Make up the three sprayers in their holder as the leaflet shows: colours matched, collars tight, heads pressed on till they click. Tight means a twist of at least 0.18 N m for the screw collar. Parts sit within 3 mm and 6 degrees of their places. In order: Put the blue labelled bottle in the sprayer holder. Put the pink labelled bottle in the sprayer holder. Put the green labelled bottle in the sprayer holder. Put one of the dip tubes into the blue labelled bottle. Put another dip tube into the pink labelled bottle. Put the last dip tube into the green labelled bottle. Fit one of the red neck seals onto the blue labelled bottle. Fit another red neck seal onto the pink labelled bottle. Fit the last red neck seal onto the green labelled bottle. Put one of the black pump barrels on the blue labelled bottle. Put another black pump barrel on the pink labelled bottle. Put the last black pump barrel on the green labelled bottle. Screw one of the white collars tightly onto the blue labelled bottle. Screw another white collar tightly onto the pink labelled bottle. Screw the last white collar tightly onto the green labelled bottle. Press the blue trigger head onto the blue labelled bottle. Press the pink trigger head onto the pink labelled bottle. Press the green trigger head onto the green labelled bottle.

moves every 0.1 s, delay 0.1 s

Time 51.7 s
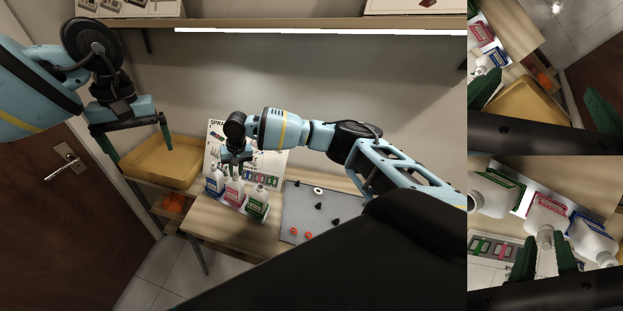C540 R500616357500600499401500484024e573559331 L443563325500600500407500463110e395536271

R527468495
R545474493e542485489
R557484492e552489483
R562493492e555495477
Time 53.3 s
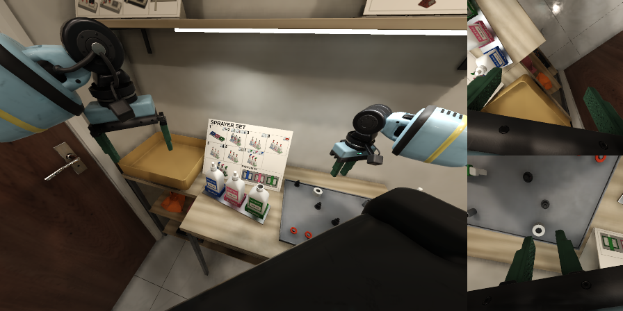C540 R597607348500600499401500484029e635549281 L443563325500600500407500463110e395536271

R563506494
R565505495
R566504496
R566504495
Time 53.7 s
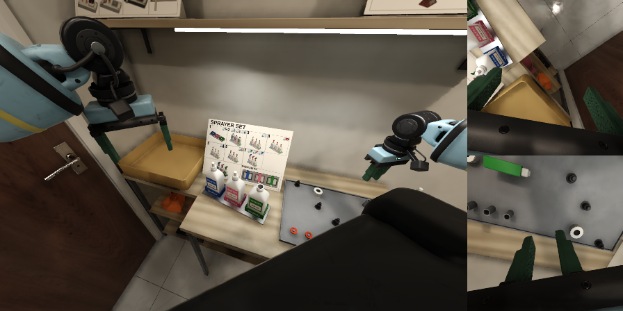C540 R625609345500600500401500484029e639547269 L443563325500600500407500463110e395536271

R566505495e501503496
R565505494
R563503494
R554502495
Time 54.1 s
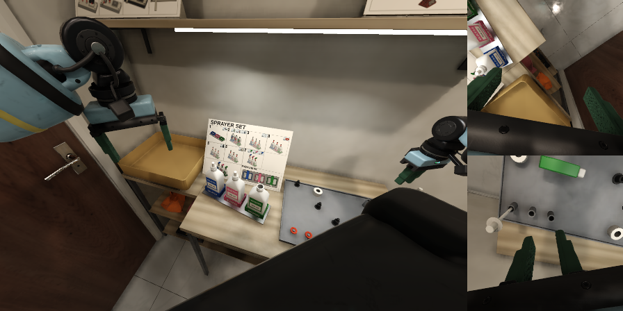C540 R658611342499600500401499484029e639548269 L443563325500600500407500463110e395536271

R538502497
R522502499
R508501501
hold
